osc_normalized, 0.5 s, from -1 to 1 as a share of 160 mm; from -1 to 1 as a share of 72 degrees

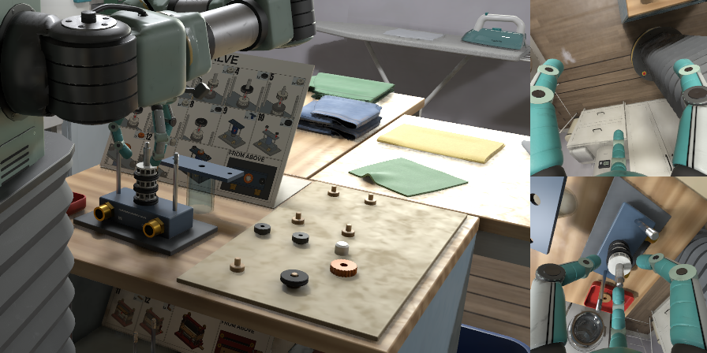R 518 -140 1004, -1 0 -100, -92 38 1, 53, tips 0 -34 146, 30 18 147, -30 17 146. L 360 276 1176, 0 0 -100, 0 -100 0, 142, tips 0 82 147, 71 -41 147, -71 -41 147. Base. Camera -762 -519 1429, 94 12 -33, 15 -99 7

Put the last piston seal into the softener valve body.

[-0.093, -0.194, 0.339, 0.000, 0.000, 0.000, 0.25, 0.000, 0.000, 0.000, 0.000, 0.000, 0.000, 0.000, 0.000, 0.000, -0.001, 0.003, 0.000, 0.000, 0.000, 0.000, -1.00, 0.000, 0.000, 0.000, 0.000, 0.000, 0.000, 0.000, 0.000, 0.000, 0.000, 0.000, 0.000]
